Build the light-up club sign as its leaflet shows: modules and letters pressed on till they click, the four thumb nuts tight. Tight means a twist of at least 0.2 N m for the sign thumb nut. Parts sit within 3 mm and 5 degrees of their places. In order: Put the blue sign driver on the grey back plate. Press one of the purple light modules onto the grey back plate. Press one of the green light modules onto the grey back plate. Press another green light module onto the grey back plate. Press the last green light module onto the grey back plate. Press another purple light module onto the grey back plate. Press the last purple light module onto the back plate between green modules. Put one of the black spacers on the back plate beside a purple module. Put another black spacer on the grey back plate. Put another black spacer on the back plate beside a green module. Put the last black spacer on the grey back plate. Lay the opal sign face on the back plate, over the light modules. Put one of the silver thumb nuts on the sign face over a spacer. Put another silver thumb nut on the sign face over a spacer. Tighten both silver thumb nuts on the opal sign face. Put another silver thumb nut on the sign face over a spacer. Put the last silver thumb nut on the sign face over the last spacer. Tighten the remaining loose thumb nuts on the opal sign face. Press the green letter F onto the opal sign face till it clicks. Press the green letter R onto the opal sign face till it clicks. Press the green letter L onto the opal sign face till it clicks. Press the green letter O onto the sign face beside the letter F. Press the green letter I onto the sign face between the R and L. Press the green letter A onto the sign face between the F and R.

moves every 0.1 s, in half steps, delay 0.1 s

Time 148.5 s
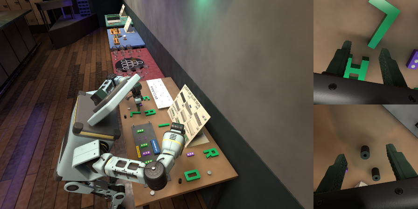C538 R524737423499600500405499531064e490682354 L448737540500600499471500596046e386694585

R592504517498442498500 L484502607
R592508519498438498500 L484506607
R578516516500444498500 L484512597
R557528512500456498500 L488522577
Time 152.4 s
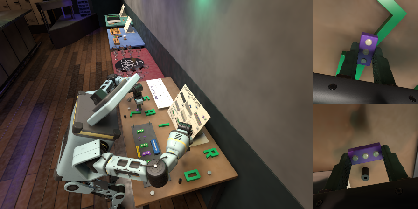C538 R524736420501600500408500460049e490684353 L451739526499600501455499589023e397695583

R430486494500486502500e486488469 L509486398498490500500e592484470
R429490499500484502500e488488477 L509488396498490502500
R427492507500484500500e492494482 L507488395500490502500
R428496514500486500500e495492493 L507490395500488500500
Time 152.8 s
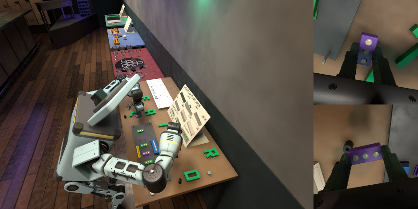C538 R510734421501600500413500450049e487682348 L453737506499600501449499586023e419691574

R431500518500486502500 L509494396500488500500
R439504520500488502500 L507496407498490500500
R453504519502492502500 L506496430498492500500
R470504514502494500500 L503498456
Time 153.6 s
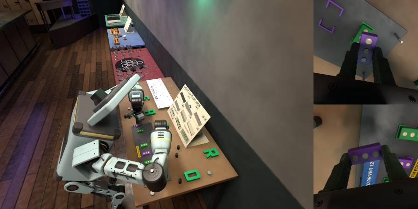C538 R496735425500600500419500442049e488681349 L454736484499600500442499582023e438688559

B500501496
B499504484
B498507467
B497511451
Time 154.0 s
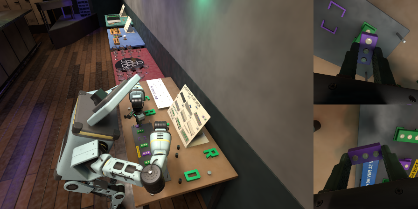C538 R494735419500600500415500448049e483681345 L456736480499600500448499585023e443688557

B497514441
B496515435
B496514436
B497513441
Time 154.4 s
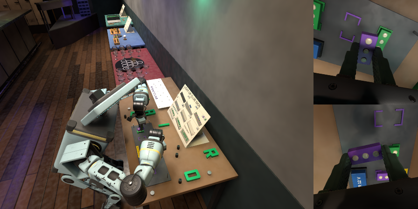C538 R486735405500600500407500463049e460681332 L460736472499600501463499593023e462688548

B497511450
B498508465
B499504482
hold
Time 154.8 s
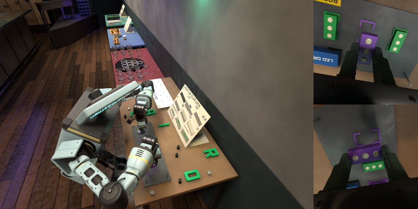C538 R480735396500600500403500474049e446681327 L461736465499600501474499597023e472688541

R500500498500500502500
hold
hold
R500502500 L500502500
R498514502506500501500 L500514502501500496500
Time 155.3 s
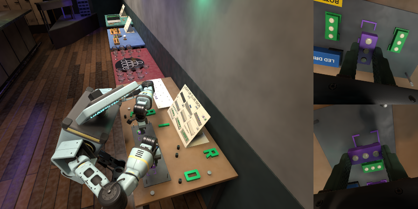C538 R480735396500600500404500474049e447681327 L462736465499600501474499597023e472689541

R497528504511500504500 L500526502502500492500
R497540504517500506500 L502538502502500490500
R497544504520502504500 L502544502502500488500
R498538502514502503500 L500538502
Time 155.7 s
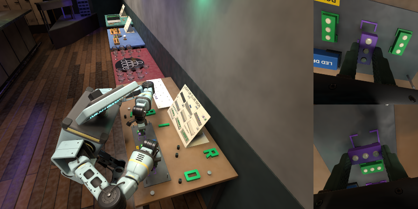C538 R480743397496599511403499474049e444688323 L462743466506600502474499597023e473692541

R498528502 L500524502501500496500
R500516502 L500512502
R500508500 L500506500
R500504500
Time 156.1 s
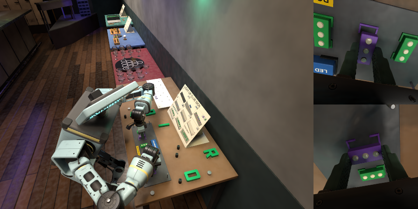C538 R480747397496599513403499474049e444690323 L462747466508600503474500597023e473694540

hold
hold
R500506500500498500500 L502508500500498500500
R500512500 L502514500500496502500
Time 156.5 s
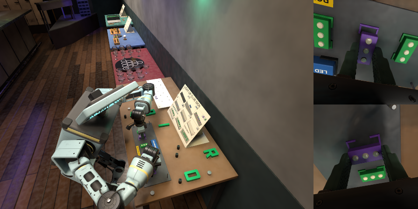C538 R480748397496599513403499474049e444691323 L462748466508600503473500596023e473694540

R502512500 L500514500
R502510500 L500510500
R500510500 L500510500
R500510500 L500510500
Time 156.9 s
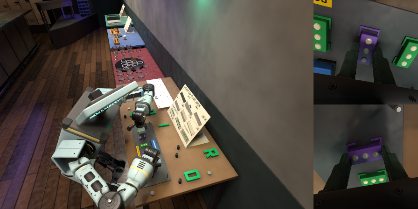C538 R480751397496599513404500474049e444692323 L462751466507600502472500596023e473696540

R500506498 L498506500
R501504496496500499500 L496504499
R500504498484500497500e515486515 L496504501498500510500
R500504500475500493500 L498508502496500518500
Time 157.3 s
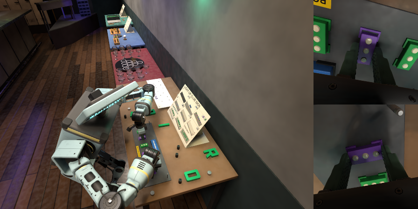C538 R480752396497600509404499474049e446691324 L462751466504600502472499596023e473697541

R500504502481500494500 L500510502498500512500
R500506502492500498500 L500514502499500506500
R500506500
R500506500
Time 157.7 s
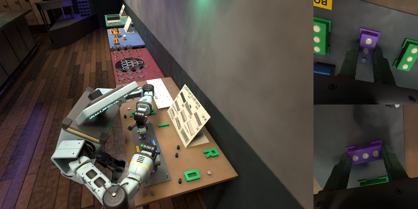C538 R480752396500600500403500474049e448690327 L462751466500600500472500596023e472698542

hold
hold
R500502500 L502504502502500498500
L504494503504500493500
R500500500 L505488503504500491500e503480496
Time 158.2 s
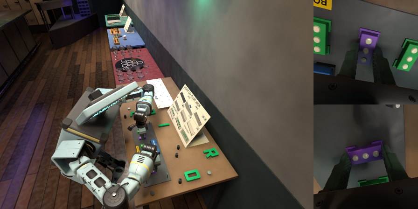C538 R480752396500600500403500474049e448690327 L462751466503600501472499596023e473698542

L504486503504500493500
L500492500501502494500
L500498500
hold
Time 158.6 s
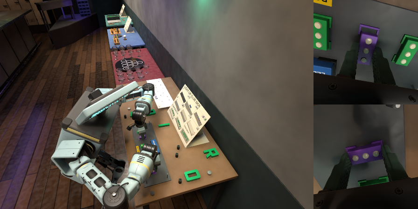C538 R480752396500600500403500474049e448689327 L462749466507600503473500596023e473695541

hold
hold
R500500500500500502515 L498492498499500504500
R500500500500500502510 L496484497499498506500
L496488497499498506500
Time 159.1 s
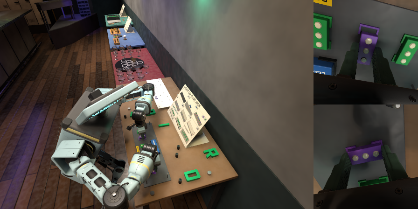C538 R480752396500600499403500474058e448689327 L462748466505600502473499596023e473694541

hold
hold
L500506500
L500512500
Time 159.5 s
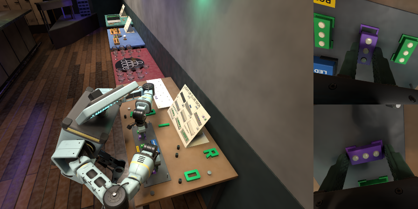C538 R480752396499600499403499474059e448689327 L462747466504600502472499596023e473694541

L500514500
L500512500
L500510500
L500510500
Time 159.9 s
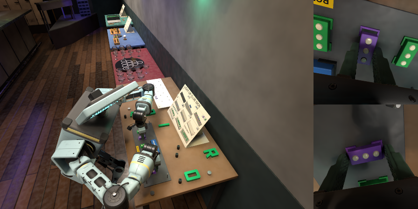C538 R480752396499600499403499474059e448689327 L462750466503600502472499596023e473696541

L498506500
L496502499500502502500
L496502499496502509500
L500506500494500517500
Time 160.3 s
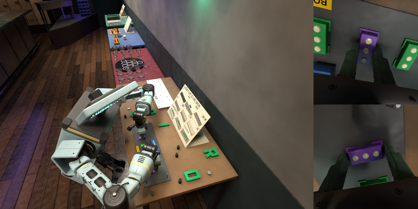C538 R480752396499600499403499474059e448689327 L461751465501600501473499596023e472697542

L500508500
L500506500499500504500
L500504500
hold
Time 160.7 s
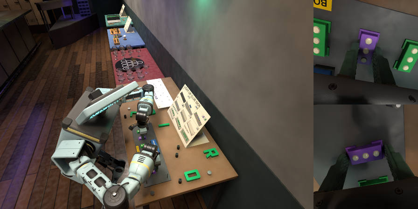C538 R480752396499600499403499474059e448689327 L461752465496600499473500596023e472699543

hold
L500500500
hold
L500498500
hold
hold
L500498500500500502519
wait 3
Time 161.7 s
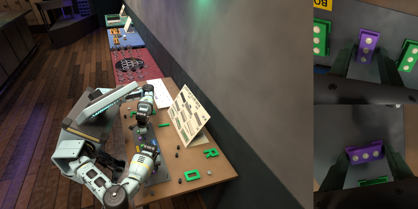C538 R480752396499600499403499474059e448689327 L462751465495600499473500596042e472699543

R500490500 L500492500
R500472500 L500476500
R511458496500510500500 L515462495
R529450490500530500500 L542456486500504498500
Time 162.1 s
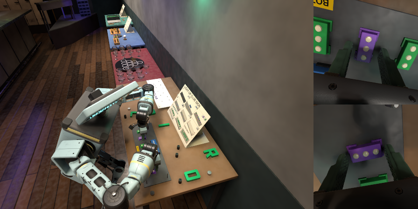C538 R480748396499600500403499475059e448687327 L462748465495600499473500596042e472696543

R544452485500550500500 L566458477500508498500
R555462481500566500500e502476511 L583464472500510498500e511474466
R560470478500576500500e506480511 L592472470500510498500
R562476476498578500500e509486514 L594476470500512498500
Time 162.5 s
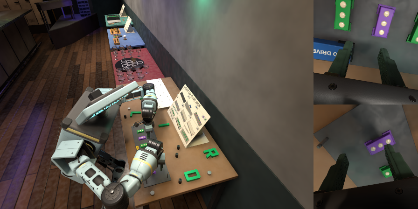C538 R492737392499600500403499524059e449682329 L480738459496600500480500598042e474691536

R564482477498578500500e511488517 L592480470500512498500
R566484477498578498500e512490519 L594482469501510496500
R564490477498576498500e512494519 L594488469501510496500
R562492476498576498500e514494521 L596490469499512496500
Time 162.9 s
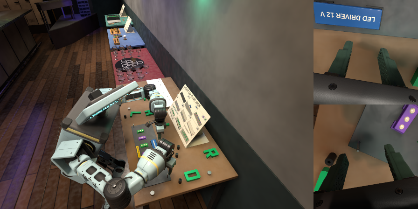C538 R504734387499600500428499569059e452681333 L498735453497600500487499599042e478689525

R560496478500578498500e517498524 L596494469499512496500
R557504479500578500500e516502524 L596500469501510496500
R549512480498570500500e516502524 L588510471501510496500
R538520485498556498500 L568522477499508496500
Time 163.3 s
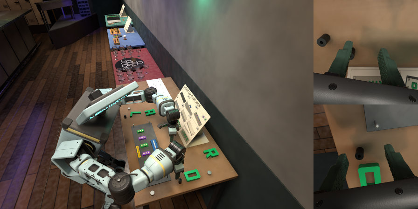C538 R517734382499600500478499598059e455680339 L518733446498600501495499600042e479688510

R522526492498536498500 L542530486499504496500
R509526498 L517530495
R502520500500504500500 L504522499
R500514500 L500512500
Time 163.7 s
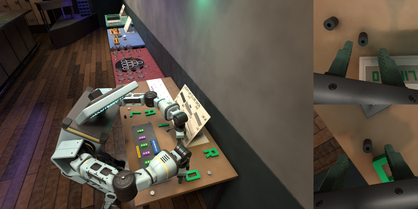C538 R522740381499600500501500600059e457683341 L526740444499600500498500600042e479691505

L500506500
hold
hold
hold
R510520500500498498483 L507522497
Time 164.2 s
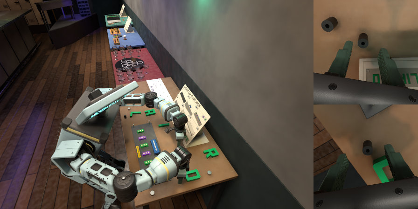C538 R522741381499600500501500600059e457684340 L526740444500600500498500600042e479692505

R518540502500496498500 L511542496
R514546501 L507548495
R506540501 L502540498
R500530500 L500530500
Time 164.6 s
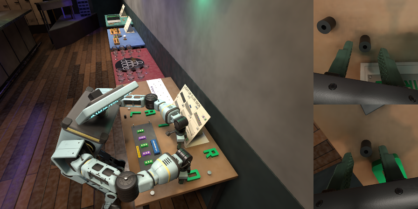C538 R524749381500600500499500600042e458688342 L527750443500600500498500600042e479697504

R498520500500500498500 L500520500
R500510500
hold
R500500500
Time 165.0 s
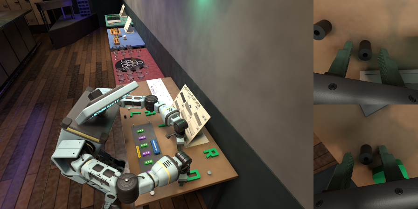C538 R524752381501600500499500600042e458690342 L527752443500600500498500600042e479698504

hold
R500500500500500500460 L500500500500502500460
R500500500500500500460 L500500500500502500460
R500500500500500500460 L500500500500500500460
hold
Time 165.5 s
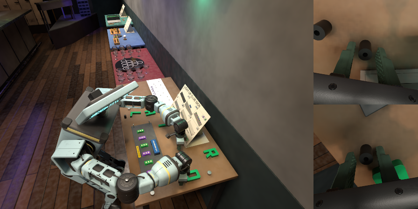C538 R524752381501600500499500600018e458690342 L527752443500600500499500600019e479698504

hold
hold
R500498500 L500498502
R500488500 L495486505
R500472500e498480502 L489470512500498500500e502478521
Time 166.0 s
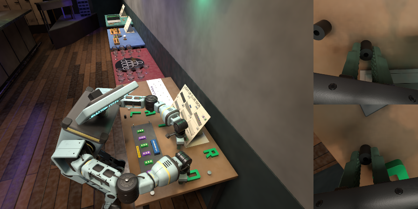C538 R524751381501600500499500600018e458689341 L527751444500600500498500600018e479698505

R496454501e495472497 L474460529500496500500
R488442500500498500500e493470492 L455458548500494502500
R470440498500494500500 L444460562500492502500
R453442498500492500500 L439460567500492502500
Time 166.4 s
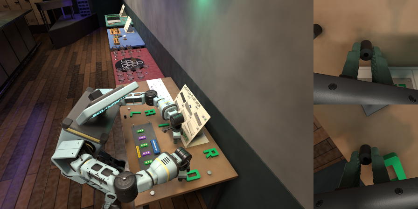C538 R521740381501600500497500600018e456683339 L519742453500600500494500600018e479693519

R442456496500492502500 L434468570502492502500
R435462497500492502500 L434468572502490502500
R431468496500490502500e463482460 L434470572500490502500
R429472498500490500500e461480461 L434472572500490502500e464484583
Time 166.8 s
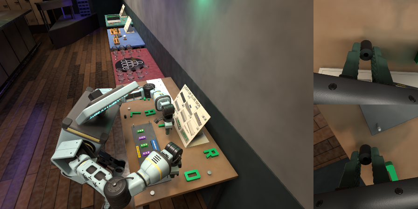C538 R505730380501600500489500599018e448679330 L503734471500600500486500599018e473691539

R425478497500490500500e458486459 L432474574502490502500
R426482495502488502500e461490463 L432476574502492502500
R426486495502488502500 L434478574500492502500
R425490497500488502500 L434482574500490502500
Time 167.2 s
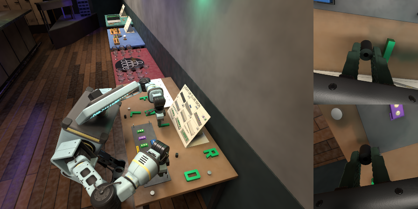C538 R491727379501600500482500598018e439676322 L490730485500600500481500598018e464688557

R423498496500488502500 L431486576502490502500
R427506497500490500500 L434492572502490500500
R444518496500492500500 L445504560500492500500
R464530499 L458516546500494502500
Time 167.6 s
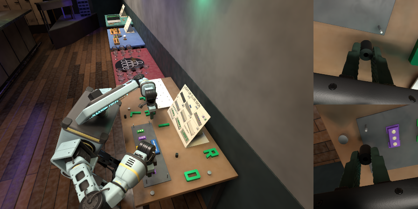C538 R475728379502600500474501597018e432678315 L476729500500600500474500596018e450689571

R484530501 L479524524
R498522500 L494524507
R502512498 L500516500
R500506500 L500508500
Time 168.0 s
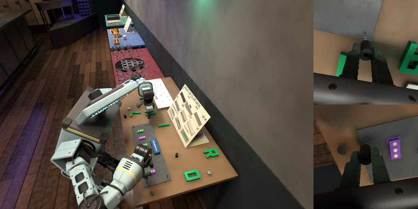C538 R474733378501600500474500596018e431680314 L473733503499600500472500596018e447691575

R500502500500498500500
hold
hold
hold
R500516502 L502516500
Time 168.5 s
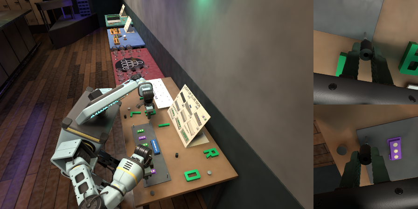C538 R474733378501600500473500596018e431681314 L473733503499600500472500596018e447691575

R502528502e500504498 L502528500
R502524502 L502526500
R500514502 L502514500
R500514500 L500512500
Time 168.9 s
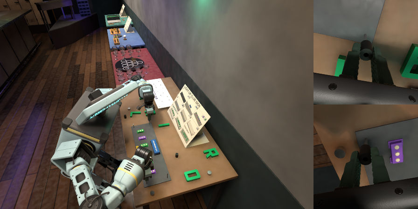C538 R474738379501600500473500596018e432682314 L474738503499600500472500596018e446694575

R500516500 L500516500
R500518500 L500518500
R500516500 L500516500
R500510500 L500510500
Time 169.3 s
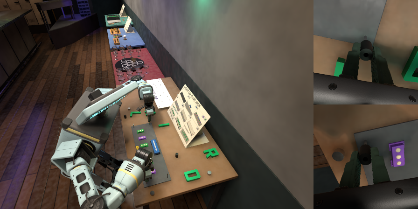C538 R474741379501600500473500596018e432683314 L474741503499600500472500596018e446695575

hold
hold
R500500500
R500502500
R500516500 L500502500e500494500
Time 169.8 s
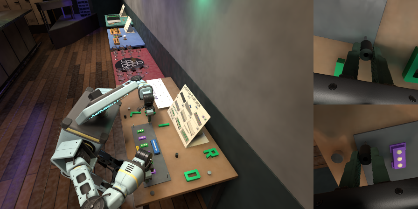C538 R474742379501600500473500596018e432684314 L474741503499600500472500596018e446695575

R500530500 L500498500e500490500
R500532500
R500528500
R500518500 L500498500
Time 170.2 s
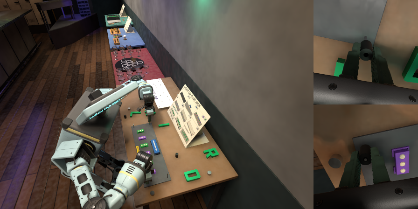C538 R474749379501600500473500596018e433686314 L474741503499600500472500596018e446694575

R500512500
hold
hold
R500500500500500500515
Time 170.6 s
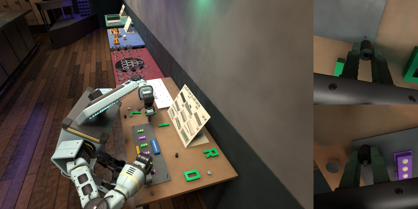C538 R474750379501600500473500596018e433687314 L474741503499600500472500596018e446694575

R500500500500500500511 L498500500
hold
hold
L500502500
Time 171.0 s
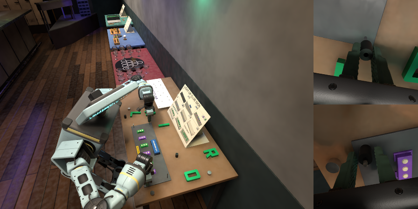C538 R474750379501600500473500596029e433687314 L474741503499600500472500596018e446694575

hold
L500504500
L500506500
L500508500
